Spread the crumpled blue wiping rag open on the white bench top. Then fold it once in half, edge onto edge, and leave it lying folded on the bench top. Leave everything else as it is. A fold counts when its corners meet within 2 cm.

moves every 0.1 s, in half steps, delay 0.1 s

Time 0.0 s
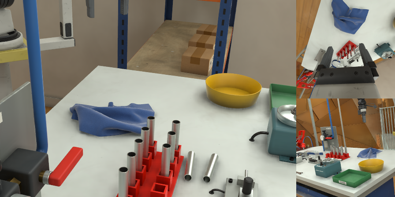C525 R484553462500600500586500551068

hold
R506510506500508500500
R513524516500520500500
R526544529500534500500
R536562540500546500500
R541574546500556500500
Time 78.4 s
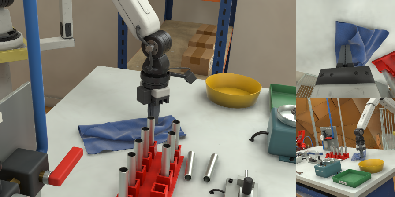C525 R512618461500600499557499418000

R498488499
R500484500
R500486500
R500492500
hold
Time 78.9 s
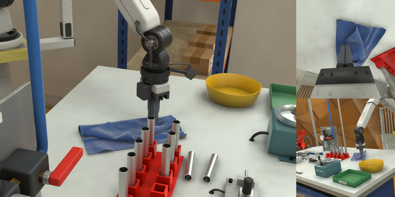C525 R512615461500600499557499418000

hold
R504500493500500500532
R509500487
R508500488
hold
hold
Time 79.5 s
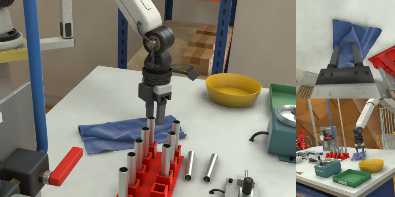C525 R513615459500600500557500418032

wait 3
R493502507
R489504512
R491510511
R495514504
R497516501
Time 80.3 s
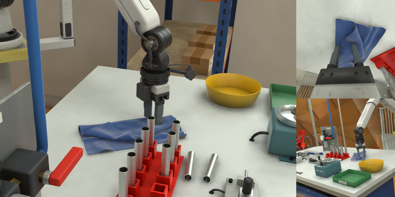C525 R512616460500600499557499418032

R500514500
hold
hold
R500502500
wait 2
R500502500500500500497
hold
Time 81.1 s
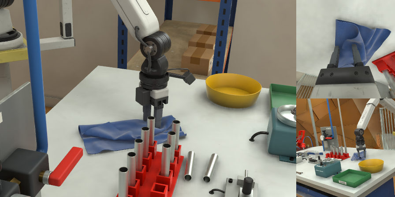C525 R511618461500600499557499418032

R500502500500500500497
hold
R500502500502500501497
hold
R499502502500500500497
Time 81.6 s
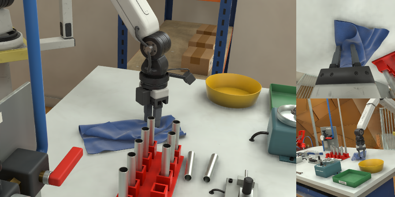C525 R511618460500600499557499418024

R499502502
R499502502500500500497
hold
R500502500502500501497
hold
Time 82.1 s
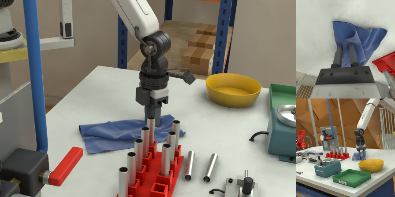C525 R511618461500600499557499418018

R500502500500500500497
hold
R500502500500500500497
hold
R500502500500500500497
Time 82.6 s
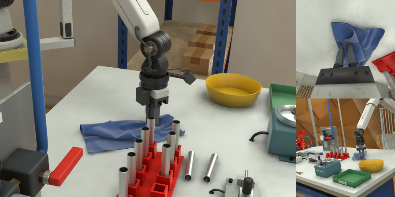C525 R511618461500600500557500418010

hold
hold
hold
R502486497500494500500
R506470494500488500500
R509462494500486500500
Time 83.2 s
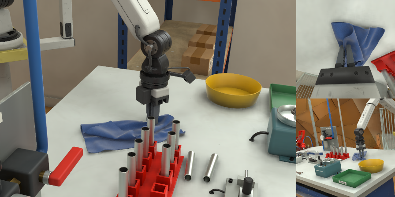C525 R512617460500600500559499419005

R508468496500486500497
R505480496
hold
hold
hold
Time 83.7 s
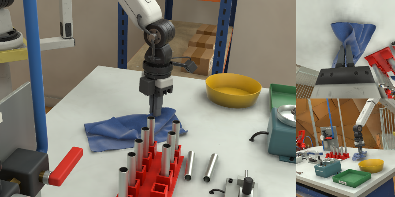C525 R513611459500600500565499424003

R500500500500500500508
hold
R500500500500500500508
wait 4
R495512504500506500500
R492522509500512500500
R491528511500514500500
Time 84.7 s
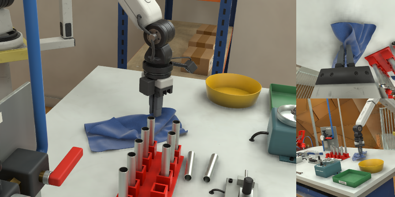C525 R513612459500600500564499423005

R492524509500512500500
R494516506500508500500
hold
hold
hold
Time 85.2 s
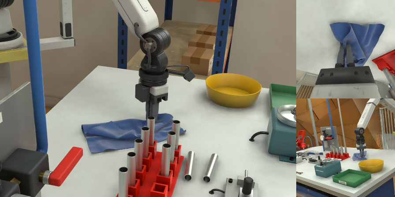C525 R511617461500600499557499418005

R500500500500500500510
R500500500500500500509
hold
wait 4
R500496500
R500492500
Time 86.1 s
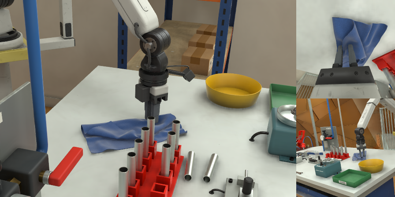C525 R511617461500600499557499418014

R500492500
hold
hold
R499498502500500500497
R499498502500500500496
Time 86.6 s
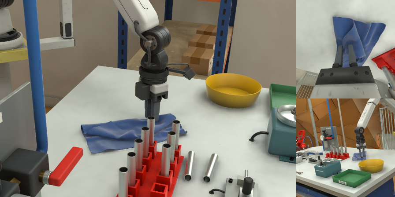C525 R511615461500600499557499418014

R498498503
R498500503500500500497
hold
R500500500500500500497
hold
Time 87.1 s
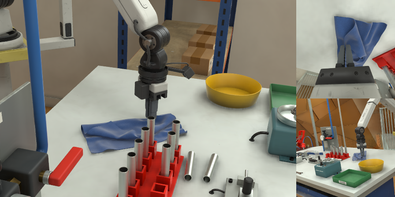C525 R511615462500600499557499418003

hold
hold
hold
R500500500500500500508
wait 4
R503488495500494500500
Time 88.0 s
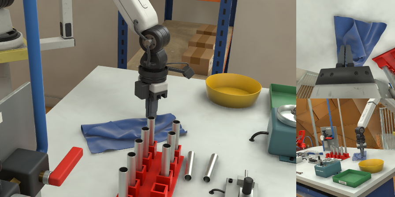C525 R511615462500600499557499418002

R509474489500488500500
R512468489500486500500
R511474491500486500500
R506486494
R502494497
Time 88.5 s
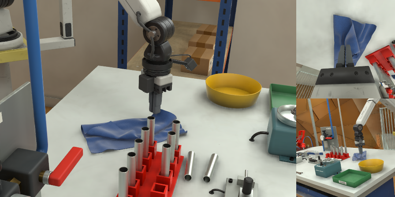C525 R513609460500600499565499424002

hold
hold
hold
R514494493500488500500
R527488484500474500500
R540492476500462500500
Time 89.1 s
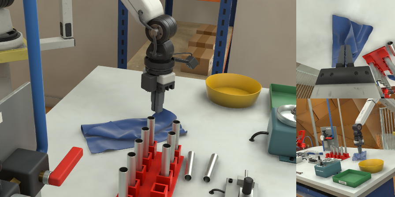C525 R515608458500600499569499428002

R549504470500454500500
R550520471500454500500
R544532474500458500500
R532538481500470500500
R520536487500480500500
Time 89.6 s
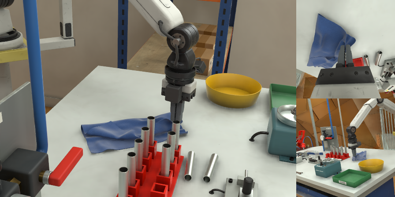C525 R526612452500600500591500458002

R511522495
hold
hold
R500500500
hold
R500500500500500500530
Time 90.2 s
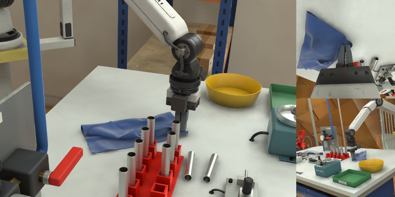C525 R528616451500600500593500463002

hold
hold
hold
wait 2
R506492499
R513478494
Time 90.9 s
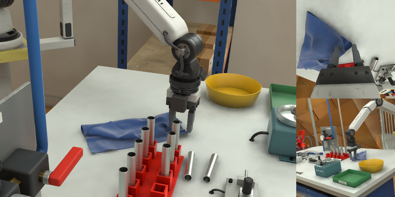C525 R528616451500600500593500463032

R509460494500504500500
R489444498500516500500
R456448502500536500500
R419472506500560500500
R395494510500574500500
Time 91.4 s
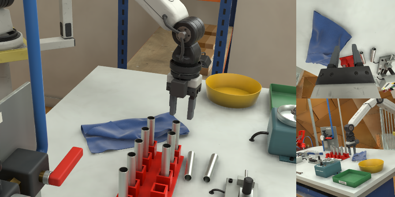C525 R526606450500600500588500452032

R387502511500580500500
R391504509500580500500
R401506509500582500500
R411510508502564501500
R420520505502534501500
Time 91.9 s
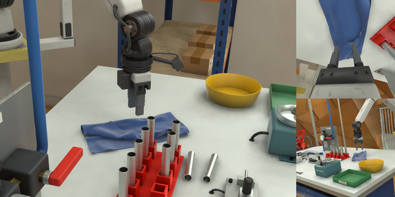C525 R499605452501600499536499407032

R435526500
R451528498
R468520498
R484512499499500502500
hold
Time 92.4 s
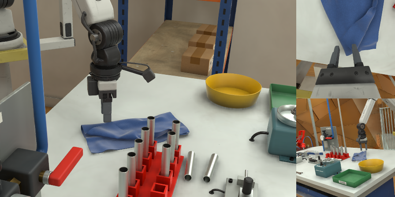C525 R483611453500600500522500402032

R502500501500500500500
hold
hold
R501500498500480500497
R504500498498458499497
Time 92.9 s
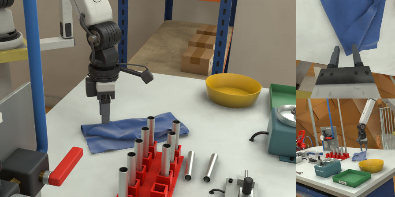C525 R483612453500600500522500402032

R508500498498434499500
R511500498498416499500
R511500498498406499500
R511500498497404498500
R513500499497404498500
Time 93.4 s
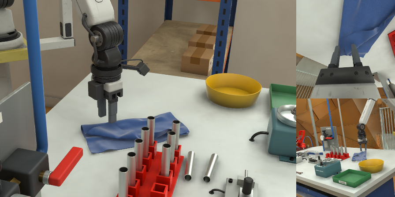C525 R485611452501600499573498432029

R514500497499406497500
R511500498499406497500
R509500497499408497500
R511500498499410497500
R511500498501410498500
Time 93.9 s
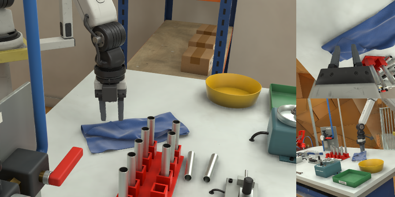C525 R488611452505600500600495509029

R510502499501410498500
R507502500501412498500
R504504501501420498500
R504518501501448498500
R506530499
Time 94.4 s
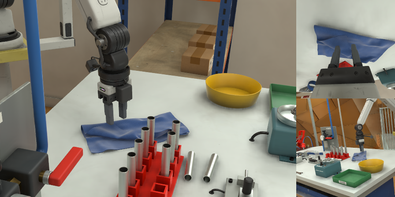C525 R490612451505600505565494576029

R504530498
R501524498
R500514500
hold
hold
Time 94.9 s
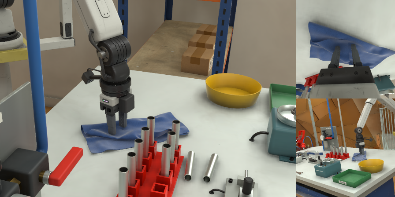C525 R491618451505600505558493581029

R500502500502500501497
hold
R500502500500500500497
hold
R501502503500500500497
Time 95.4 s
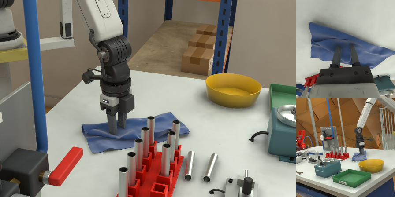C525 R491618451504600505558493581023

hold
R499502502500500500497
hold
R500502500500500500497
hold
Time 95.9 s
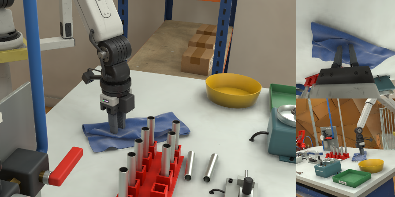C525 R491618451504600505558493581015

R500502500500500500497
hold
R499502502500500500497
hold
R500502500502500501497
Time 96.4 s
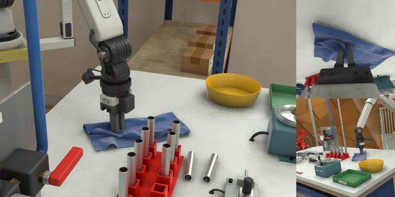C525 R491618451504600505558494581008

R500502500
hold
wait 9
R498486496496492502500
R497472493492484504500
R498466492492480504500
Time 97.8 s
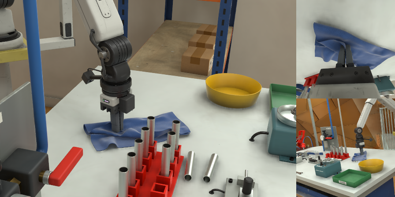C525 R491617451503600505556494583002

R497472493492482504500
R499482494
hold
hold
hold
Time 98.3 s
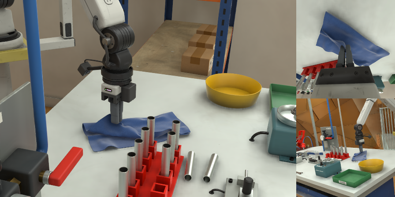C525 R491612449500600500546500589002

R496496492500488500500
R491492484500472500500
R488488475500456500500
R485488468500446500500
R482496462500438500500
R480504461500434500500
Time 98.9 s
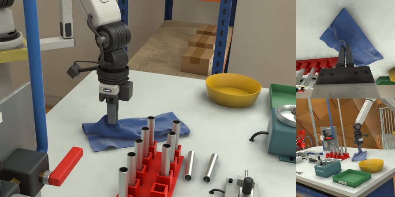C525 R488610445500600500520500598002

R483514465499436502500
R487518470499444502500
R489526476500458500500
R494528484500474500500
R497522491500488500500
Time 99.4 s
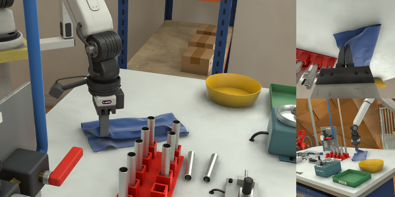C525 R484613436500600500470500595002

hold
hold
hold
R500500500500500500540
R500500500500500500540
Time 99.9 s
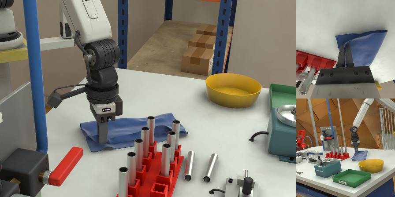C525 R484616435500600500465500594002

R500500500500500500540
R500500500500500500525
hold
hold
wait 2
R501496498
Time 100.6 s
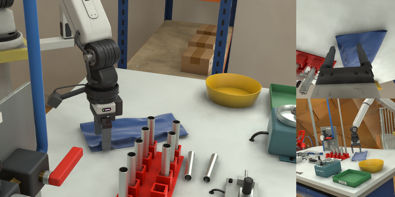C525 R484616435500600500465500594055

R505486489
R507470483
R504446486
R499424494500498500500
R491416506500492500500
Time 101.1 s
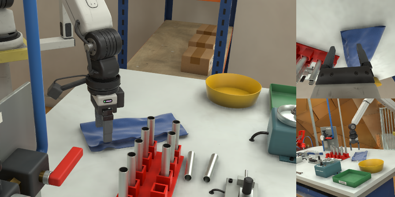C525 R485608432500600500465500594055

R486422514500488500500
R485440516500488500500
R489460512500492500500
R496480507
hold
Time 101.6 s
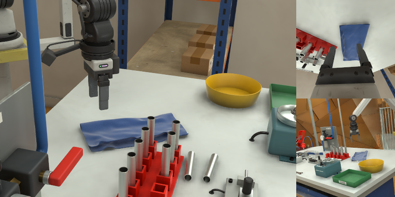C525 R482592435500600499457501590055

R500500500
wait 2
R509510508502500501500
R521522519502502501500
R535538530502506501500
R546548540503508502500
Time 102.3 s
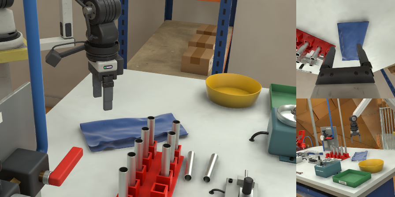C525 R485594438500600500458500591055

R554556545504508501500
R554556545504508501500
R549552542504508501500
R542544535503508502500
R529538522
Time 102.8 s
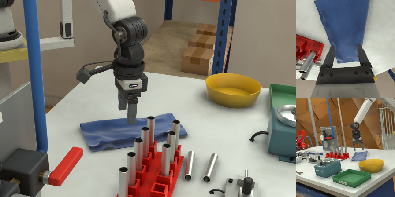C525 R497608449498600504465496594055

R516536508
R511530495
R507524486
R506516480
R505512482
